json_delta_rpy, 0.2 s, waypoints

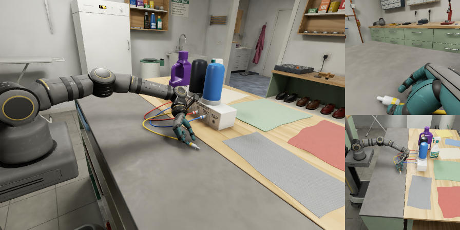R 548 -182 884, 21 -73 -65, -96 -28 0, 16, tips 13 20 104, 13 59 105, 5 37 62. Base. Camera 168 -606 1248, 52 74 -42, 83 -55 5

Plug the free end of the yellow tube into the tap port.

{"arm": {"position": {"x": 3.1, "y": -8.1, "z": -11.3}, "rotation": {"roll": 0.0, "pitch": -0.1, "yaw": 0.2}, "thumb": {"thumb_x": -0.2, "thumb_y": 0.0, "thumb_z": 0.0}, "index": {"index_x": 0.1, "index_y": 0.6, "index_z": 0.1}, "middle": {"middle_x": -0.4, "middle_y": 0.3, "middle_z": -0.3}}, "base": {"forward": 0.0, "left": -0.1, "turn_left": 0.0}}
